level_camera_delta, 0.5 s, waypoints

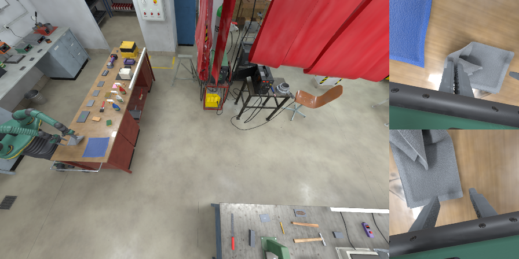R -1672 1624 675, 20 98 1, 6 0 -100, 60. L -1517 1574 725, 0 99 -10, -100 -1 -7, 5. Base. Camera 1745, 2 88 48, 100 -2 0

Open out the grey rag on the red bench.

R509539505499502506500 L500500500500500500497 B500500500
